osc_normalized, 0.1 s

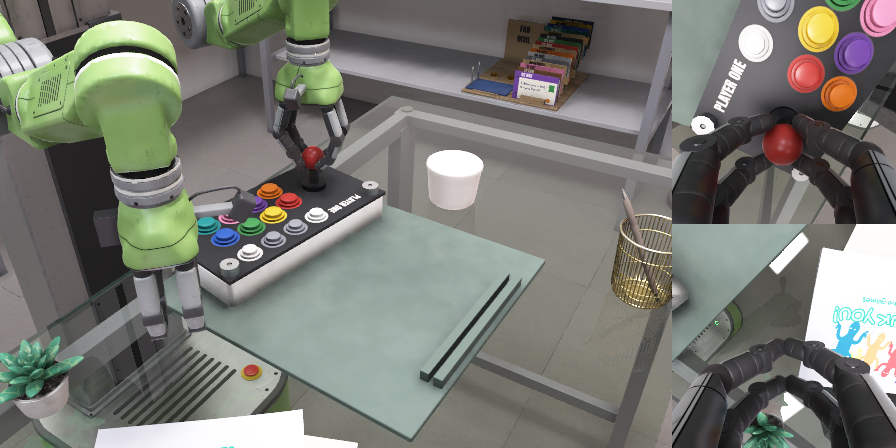R 458 -280 115, 1 0 -100, 73 -68 1, 0, tips 18 -5 147, 18 6 147, -18 6 146, -18 -4 146. L 359 100 105, 0 -1 -100, -95 -30 0, 15, tips 18 14 147, 18 -17 147, -18 -15 147, -18 13 147. Base. Camera 871 -600 551, -47 69 -55, 84 55 -2

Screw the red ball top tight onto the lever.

[0.000, 0.000, 0.000, 0.000, 0.000, 0.000, 1.00, 0.000, 0.000, 0.000, 0.000, 0.000, 0.000, 0.000, 0.000, 0.000, 0.000, 0.000, 0.000, 0.000, 0.000, 0.000, 0.000, 0.000, 0.000, 1.00, 0.000, -0.029, -0.012, 0.000, 0.041, -0.019, 0.000, 0.043, -0.020, 0.000, -0.035, -0.019, 0.000, 0.000, 0.000]
